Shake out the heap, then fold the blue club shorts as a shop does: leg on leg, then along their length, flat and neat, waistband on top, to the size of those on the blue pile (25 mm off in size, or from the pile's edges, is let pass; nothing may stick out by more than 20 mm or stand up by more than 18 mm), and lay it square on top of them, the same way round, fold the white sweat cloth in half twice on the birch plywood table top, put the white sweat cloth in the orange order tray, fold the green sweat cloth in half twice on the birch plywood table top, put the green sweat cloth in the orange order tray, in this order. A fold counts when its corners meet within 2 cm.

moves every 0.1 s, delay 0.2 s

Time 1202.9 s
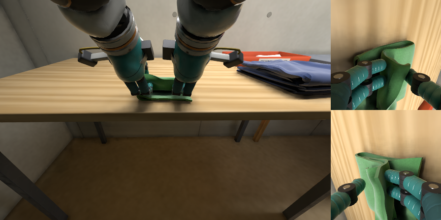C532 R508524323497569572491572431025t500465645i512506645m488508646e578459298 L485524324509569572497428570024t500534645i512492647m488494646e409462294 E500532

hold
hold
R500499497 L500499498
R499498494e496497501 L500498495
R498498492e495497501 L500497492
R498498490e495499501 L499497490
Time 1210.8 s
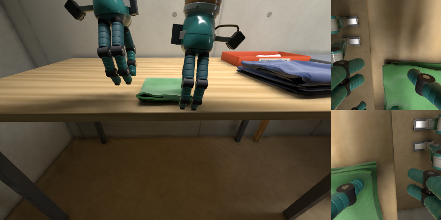C532 R510527310492599492498492400056t500463645i512536647m488535647e586456295 L477515315508599491504509600056t500537645i512464647m488464647e404452292 E500532

hold
R500496500
R500491501
R500488501
R500488501
R499492501
hold
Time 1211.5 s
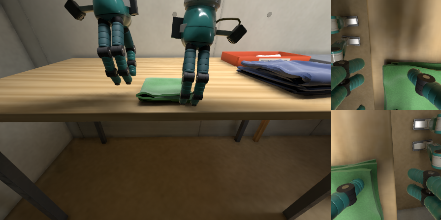C532 R510523311492599491498491400056t500463645i512536647m488535647e586454295 L477515315508599491504509600056t500537645i512464647m488464647e404452292 E500532

R500500500
hold
hold
R500499502501501499500
R500497506502501498500
R501496510503501498500
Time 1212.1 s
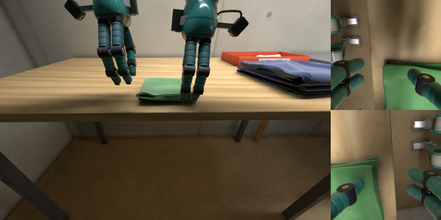C532 R510522311492599492497492400056t500463645i512536647m488535647e586453295 L477515315508599491504509600056t500537645i512464647m488464647e404452292 E500532

R501496512504501498500
R501497513505501498500
R501498514505501498500
R501499515505501497500
R501500515506502497500
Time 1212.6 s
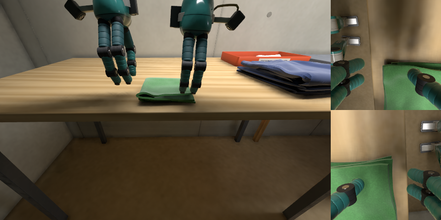C532 R511520318496600499495499400056t500463645i512536647m488535647e584452296 L477515315508599491504509600056t500537645i512464647m488464647e404452292 E500532

R501502513506502498500
R500504509505501498500
R500506504504500499500
R501507500
R501505499500500500500
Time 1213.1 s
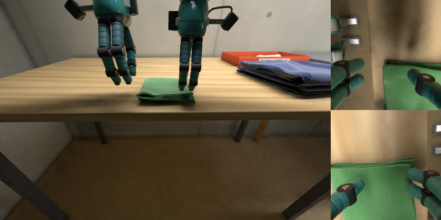C532 R511521324500600509493509401056t500463645i512536647m488535647e582451296 L477515315508599491504509600056t500537645i512464647m488464647e404452292 E500532

hold
hold
hold
R500502499
R500504499
R500505499
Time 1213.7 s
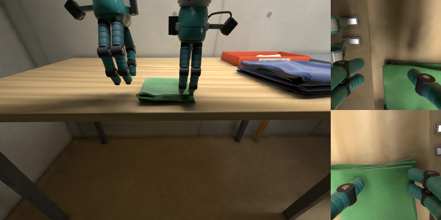C532 R511523323500600509493509401056t500463645i512536647m488535647e582452296 L477515315508599491504509600056t500537645i512464647m488464647e404452292 E500532

R500504500
R500504499
R501504499
R500505499
R500505499
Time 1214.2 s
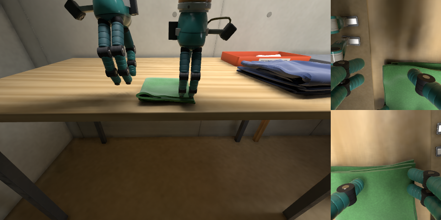C532 R512525323500600509493509401056t500463645i512536647m488535647e582453297 L477515315508599491504509600056t500537645i512464647m488464647e404452292 E500532

R500504499
R500504499
R500503499
hold
Rm500501500
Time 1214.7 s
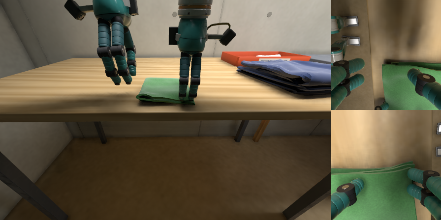C532 R512527323500600509493509401056t500463645i512536646m488535647e582455297 L477515315508599491504509600056t500537645i512464647m488464647e404452292 E500532

hold
hold
R500501500
R500502500
hold
R500502500m500502500
R500503500
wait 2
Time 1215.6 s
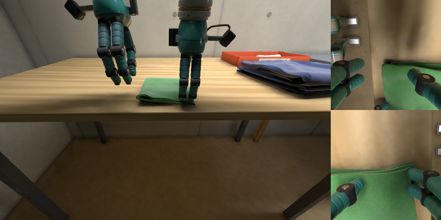C532 R512528323500600509493509401056t500463645i512536646m488536646e582455297 L477515315508599491504509600056t500537645i512464647m488464647e404452292 E500532

hold
hold
Ri500501501
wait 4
Rm500502501
hold
hold
Rm500502500
R500500500m500501500
R500496500i500501500
R500491500
R499486501499500500500
R497484503498498500500i500500499m500499500
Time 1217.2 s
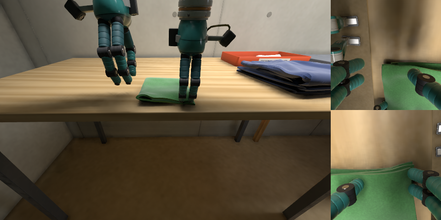C532 R512527323500600509493509401057t500463645i512536647m488537647e582454297 L477515315508599491504509600056t500537645i512464647m488464647e404452292 E500532

R494484505497497500500i500499500
R492487506497497500500
R492491506498498500500m500499500
R494495505499498500500
R497498502499499500500
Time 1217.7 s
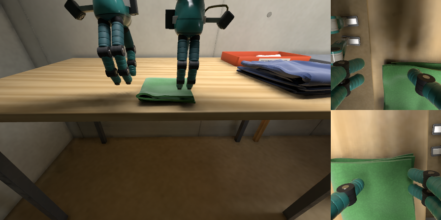C532 R509519325500600505497505400056t500463645i512536647m488537647e579451297 L477515316508599491504509600056t500537645i512464647m488464647e404452292 E500532

hold
hold
R501502501 L502501500502500500500
R501504501 L503503499505499499500
R501506501500500501500 L505505499508498498500
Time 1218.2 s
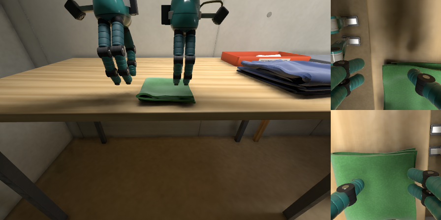C532 R508518325500600503498503400056t500463645i512536647m488537647e578451298 L477515316508599491504509600056t500537645i512464647m488464647e404452292 E500532

R501507502 L506507500511498498500
R502508502500500501500 L507509500511498499500
R501509502500500501500 L507509500511498499500
R502509502500500501500e501503500 L508510500510498498500
R501508502500500501500e503501499 L507511501508498498500
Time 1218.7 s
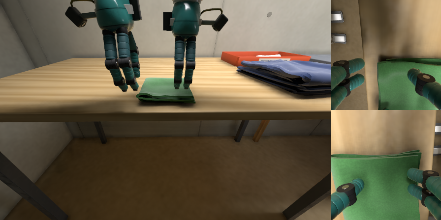C532 R508522326498600503498503400056t500463645i512536647m488537647e579454298 L481519316510599508501491600056t500537645i512464647m488464647e403453291 E500532

R501506502500500501500 L506511501506498499500
R501505502 L504508501505499499500
R501503501 L502504501
hold
hold
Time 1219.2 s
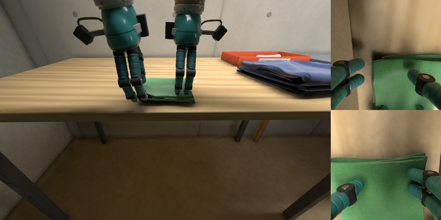C532 R509525327497600503498503400056t500463645i512536647m488537647e579455297 L484524317512597521498479598056t500537645i512464647m488464647e404455292 E500532

hold
R499502500
R499503500500500501500
R499503499
R499503499
R499504500499500500500
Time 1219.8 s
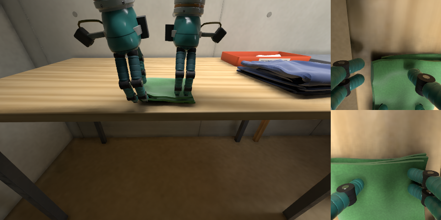C532 R509526327496600503498503400056t500463645i512536647m488536647e579455297 L484524317512597521498479598056t500537645i512464647m488464647e404455292 E500532

R499504500
R500500500500500500500i500501499
Rm500500499
hold
Ri500501500
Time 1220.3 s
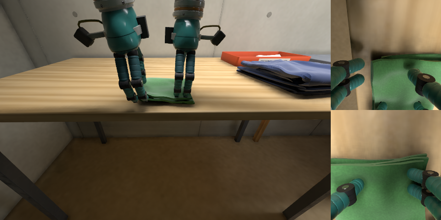C532 R509527327496600502498502400056t500463645i512536646m488536647e579456298 L484524317512597521498479598056t500537645i512464647m488464647e404455292 E500532

hold
Ri500501501
Rm500499501
L500500501
L500501502
L501502504
L501502505
L500501505
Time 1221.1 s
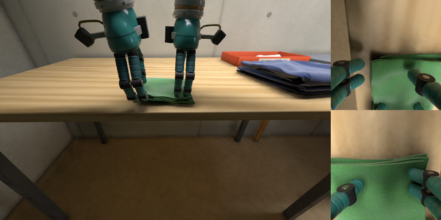C532 R509527327496600502498502400056t500463645i512536647m488536647e579456298 L484524318512597521498479598056t500537645i512464647m488464647e404456292 E500532

L500500506
L500500506
L501500506
L500500505
L500500504
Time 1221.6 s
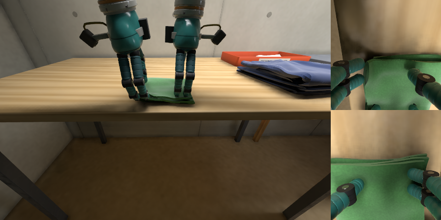C532 R509527327496600502498502400056t500463645i512536647m488536647e579456298 L484524321512597521498479598056t500537645i512464647m488464647e405456292 E500532

L500500502500499500500
hold
Ri500502501
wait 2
Rm500500499 L499500497
L499499493
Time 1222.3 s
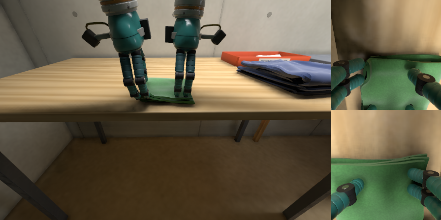C532 R509527327496600502498502400056t500463645i512536647m488536647e579456298 L484524322512597521497479598056t500537645i512464647m488464647e405456292 E500532

Ri500501500 L499498491
L499497492500501501500
L498493495498501501500
Rm500500501 L498489497497500501500
L498488499497500501500
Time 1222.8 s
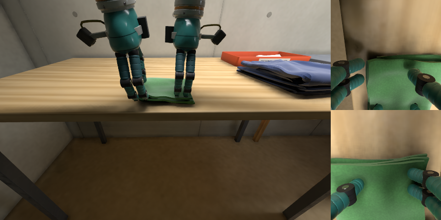C532 R509527327496600502498502400056t500463645i512536647m488536646e579456298 L483523318511597521498479598056t500537645i512464647m488464647e404455292 E500532

Ri500502499 L499490500497500501500
L499494500
hold
hold
hold
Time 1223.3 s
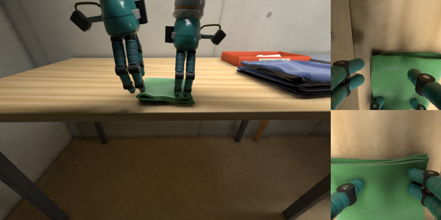C532 R509527327496600502498502400056t500463645i512536646m488536647e579456298 L483518317510598517498483599056t500537645i512464647m488464647e404453292 E500532

R500498500i500501501 L496497500499500500500
R500495500 L491493500498500501500
R500493500 L486489500497500501500
R500491500 L482486500496499501500
R499490500i500499500 L478485499495499501500
R499491500 L476486499495499501500
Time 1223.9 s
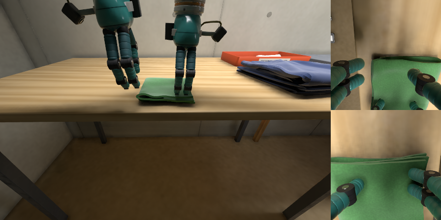C532 R509525327496600503498502400057t500463645i512537647m488536647e579454297 L478515317509599514498487599056t500537645i512464647m488464647e400450289 E500532

R499492500 L475487499495499500500
R499492501500499499500 L474487499495499500500e484490487
R497493503 L474488499496499501500
R495494503499500499500 L474488498496499501500
R494495503 L474489498496499501500
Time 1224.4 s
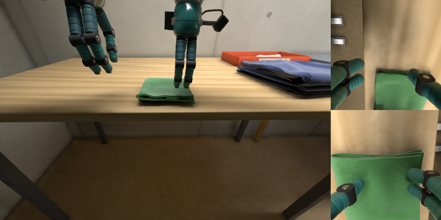C532 R508519328497600503499503400056t500463645i512536647m488536647e578452297 L463506316508600504496496600056t500537645i512464647m488464647e391445282 E500532

R493494505499499499500 L474489498497499500500
R491495506 L473491498497499500500
R490495506 L473492497496499501500
R491497507 L475493498496500501500
R492498506499500499500 L479494499497500500500
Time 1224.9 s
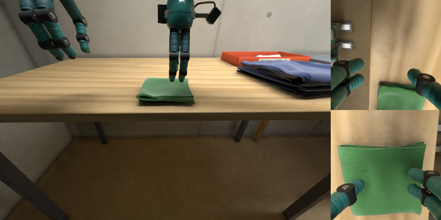C532 R504517330498600501500501400056t500463645i512536647m488536647e572451299 L450502315508600499494502600056t500537645i512464647m488464647e382443274 E500532

R493499505 L483496499
R494499503 L488498499499500501500
L494499499
hold
hold
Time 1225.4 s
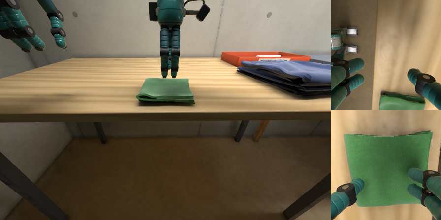C532 R500516332499600500500500400056t500463645i512536647m488536647e568451299 L441499314507600495494506600056t500537645i512464647m488464647e379443270 E500532

hold
hold
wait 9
R498507501500499500500t500504500i500496500m500496500
R496514502t500505500i500495500m500495500
R495517502t500505500i500495500m500495500
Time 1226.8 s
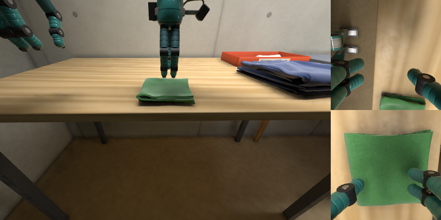C532 R500516332499600500500500400056t500463645i512536647m488536647e567452300 L441499314507600495494506600056t500537645i512464647m488464647e379443270 E500532

R495515502t500505500i500495500m500495500
R497509500i500497499m500497499
R499503500t500512497i500491498m500491498
Rt500504499i500497499m500497499
Rt500499501i500500501m500500501
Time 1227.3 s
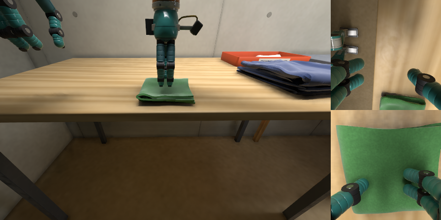C532 R498523333499600500501500400042t500470645i512529646m488529646e565455300 L441499314507600495494506600056t500537645i512464647m488464647e379443270 E500532

hold
R499502500
R499505500
R500506499t500499500
R500506500
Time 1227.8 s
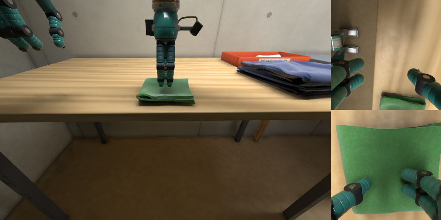C532 R498524333499600500501500400039t500472646i512528647m488528647e565456300 L441499314507600495494506600056t500537645i512464647m488464647e379443270 E500532

R500506500
R500506500
R500505500
R500503500
hold
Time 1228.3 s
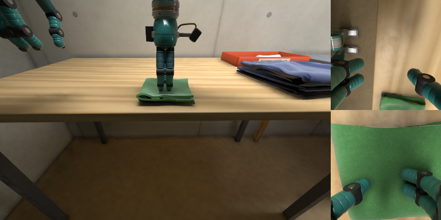C532 R498527333499600500501500400040t500471646i512528647m488528647e565457300 L441499314507600495494506600056t500537645i512464647m488464647e379443270 E500532

R500500500
Rt500500499m500500499
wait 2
Ri500500499
Rt500499500
hold
B499500500
Rt500502500i500499500m500499500 B498500500
Rt500506499i500496500m500496500 B496500500
Rt500510498i500493499m500494499 B495500500
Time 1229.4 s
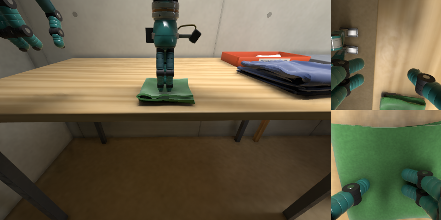C532 R498527333499600500501500400040t500471645i512528646m488528646e565457300 L441499314507600495494506600056t500537645i512464647m488464647e379443270 E500532

Rm500494499 B494500500
Rt500504500m500497500 B493500500
Ri500499501 B492500500
Rt500499501 B491500500
B490500500
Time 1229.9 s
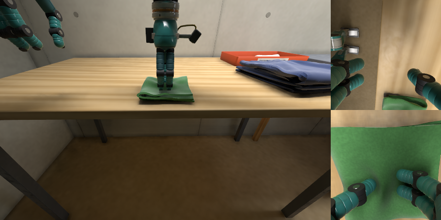C532 R500532335499600500501500400025t500479644i512521645m488521645e567462302 L443504316507600495494506600056t500537645i512464647m488464647e381447272 E500532

B490500500
Rt500499501m500501501 B490500500
Ri500501501 B489500500
B490500500
B490500500
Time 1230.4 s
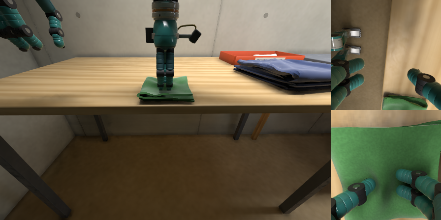C532 R494530333499600500500500400026t500477645i512521646m488521646e561460299 L437502314507600495495506600056t500537645i512464647m488464647e375445270 E500532

B491500500
B492500500
B493500500
B493500500
B495500500
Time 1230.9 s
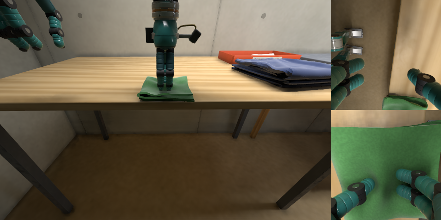C533 R499532336499600500501500400027t500477645i512521646m488521646e566462303 L442504316507600495493506600056t500537645i512464647m488464647e380447272 E500532

B496500500
hold
hold
B499500500
B497500500
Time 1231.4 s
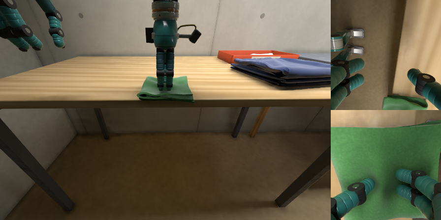C533 R500531337499600500500500400027t500477645i512521646m488521646e566461304 L442503318507600495494506600056t500537645i512464647m488464647e380446274 E500532

B496500500
hold
hold
hold
hold
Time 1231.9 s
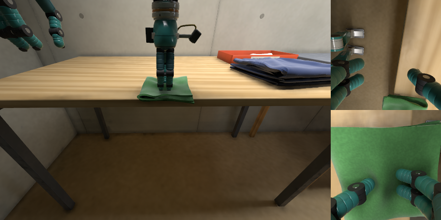C532 R501531337499600500500500400027t500477645i512521646m488521646e567461303 L443503318507600495495506600056t500537645i512464647m488464647e381446275 E500532

hold
R500500499
R500500498t500499500i500501500m500501500
R500500497t500496500i500504500m500504500
R500500496t500493500i500507500m500507500
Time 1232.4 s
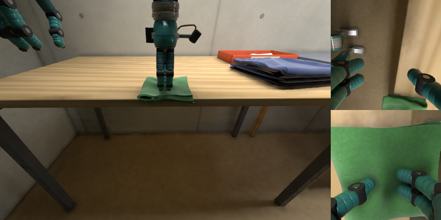C532 R501531336499600500500500400027t500477645i512521647m488521646e567461303 L443503318507600495495506600056t500537645i512464647m488464647e381446275 E500532

R500501496i500507500m500507500
R500501496t500495500i500507500m500507501
R500501497t500496500i500506500
R500500497m500504501
hold
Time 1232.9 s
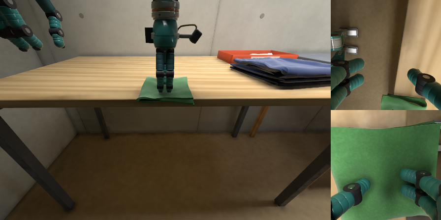C532 R500531334499600500500500400041t500470645i512528646m488528646e568461303 L443503318507600495495506600056t500537645i512464647m488464647e381446275 E500532

hold
Rt500502500i500499500m500498500
Rt500506499i500495500m500495499
Rt500510498i500492499m500491498
hold
R500496500t500505499m500495499
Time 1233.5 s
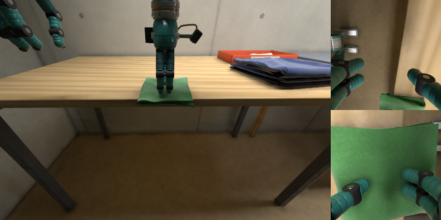C532 R501531334499600500500500400036t500474645i512527646m488526646e568461303 L443503318507600495495506600056t500537645i512464647m488464647e381446275 E500532

R500489500t500501500i500498500m500498500
R500484500t500499501
R500484499t500495502i500503501m500504501
R500489499t500492501i500506501m500508501
R500502500t500494501m500507501
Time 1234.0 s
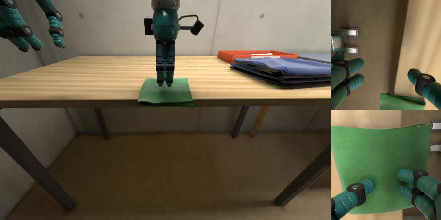C532 R501525334499600500500500400029t500476645i512523646m488522645e569458303 L443503318507600495495506600056t500537645i512464647m488464647e381446275 E500532

hold
hold
hold
hold
R500497498503500500500t500496500i500504500m500504500
R501494496506500500500t500488500i500512500m500512500
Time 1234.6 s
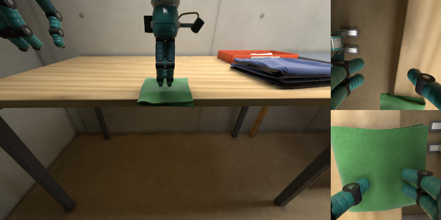C532 R501525334499600500500500400041t500470646i512529646m488529646e569458303 L443503318507600495495506600056t500537645i512464647m488464647e381446275 E500532

R501491493510500500500
R501489491513500500500
R501490489514501499500
R501492488515501499500
R501496487515500499500
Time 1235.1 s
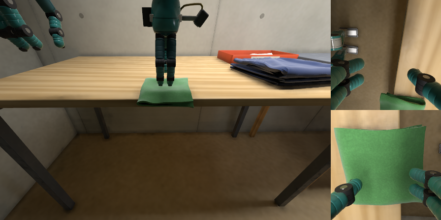C532 R501521331499599517500517401063t500459646i512540646m488540646e573452302 L443503318507600495495506600056t500537645i512464647m488464647e381446275 E500532

R500499486515500500500
R499501485515500500500
R499503484515500500500
R500506483516500499500
R500507483516500500500e484503502
